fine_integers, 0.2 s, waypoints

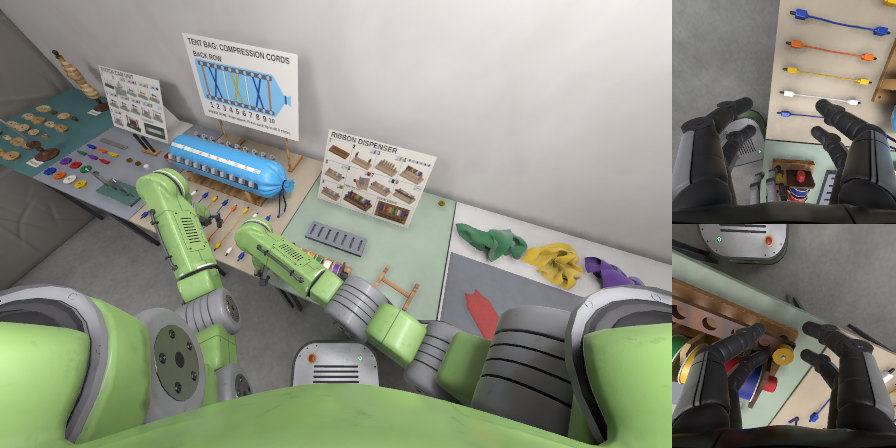R 383 209 65, 0 1 -100, -5 100 1, 40, tips 18 -28 147, 18 29 147, -18 28 146, -18 -28 146. L 466 423 177, 10 13 -99, 96 -28 6, 69, tips 18 43 147, 18 -43 147, -18 -43 147, -18 43 147. Base. Head 0 57. Camera 103 3 808, 54 0 -84, 0 -100 0
38339,20896,6509,857,-31389,-102,4050,1840,-2797,14692,1842,2853,14668,-1842,2797,14647,-1842,-2783,14639,46619,42259,17666,-24635,-18634,-2412,6932,1821,4269,14674,1842,-4263,14662,-1842,-4254,14673,-1842,4258,14698,0,0,0,15,9987

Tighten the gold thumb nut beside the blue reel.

38356,20832,6542,1362,-31363,-88,4068,1840,-2806,14690,1842,2842,14658,-1842,2807,14641,-1842,-2818,14646,46630,42256,17665,-24635,-18633,-2415,6966,1822,4233,14676,1842,-4230,14664,-1842,-4220,14675,-1842,4229,14699,-2,1,0,-11,9988
